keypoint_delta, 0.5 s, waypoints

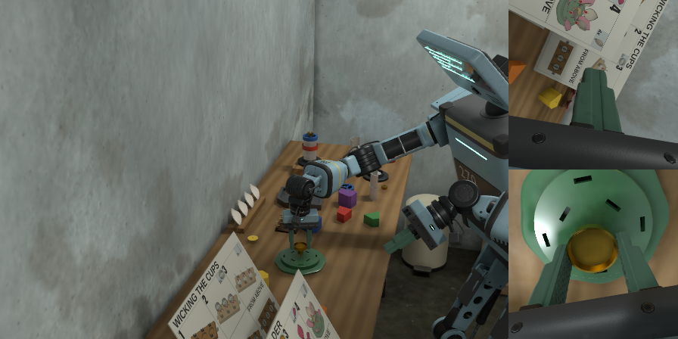R 126 1030 1722, 1 100 -2, -100 1 -1, 44. L 303 755 1240, -82 57 -10, -56 -82 -8, 0. Base. Camera 1096, -1 40 92, 100 2 0

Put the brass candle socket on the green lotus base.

R500509500490500500510499500 B500500500
